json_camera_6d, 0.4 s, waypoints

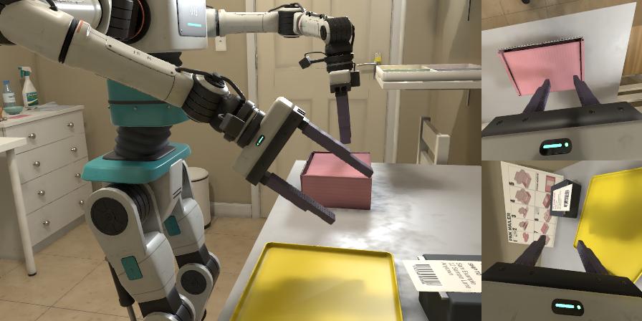R 159 49 644, 83 56 -2, -52 78 33, 82. L 266 -62 1076, 14 96 23, 25 -26 93, 60. Base. Camera 361, -4 -97 -26
{"right": {"position": [0.159, 0.049, 0.644], "rotation": [-0.197, 0.265, -0.944, -0.524, 0.785, 0.330], "gripper": 0.082}, "left": {"position": [0.266, -0.062, 1.076], "rotation": [-0.957, 0.074, 0.282, 0.255, -0.259, 0.932], "gripper": 0.060}, "base": [0.000, 0.000, 0.000]}

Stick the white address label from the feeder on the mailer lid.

{"right": {"position": [0.155, 0.067, 0.595], "rotation": [-0.153, 0.264, -0.952, -0.478, 0.824, 0.305], "gripper": 0.082}, "left": {"position": [0.282, -0.063, 1.081], "rotation": [-0.954, 0.092, 0.287, 0.255, -0.262, 0.931], "gripper": 0.060}, "base": [0.000, 0.000, 0.000]}
